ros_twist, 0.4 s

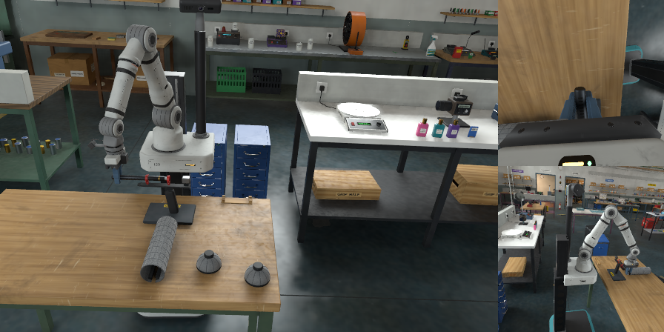R 431 -149 166, 0 1 -100, -100 5 0, 18. Base. Camera 1782 263 948, -88 7 -47, 5 100 5

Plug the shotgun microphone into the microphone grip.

twist: {linear: {x: 0.000, y: 0.022, z: 0.000}, angular: {x: 0.00, y: 0.00, z: 0.00}}
gripper: {position: 0.000}
cmd_vel: {linear: {x: 0.000, y: 0.000}, angular: {z: 0.000}}
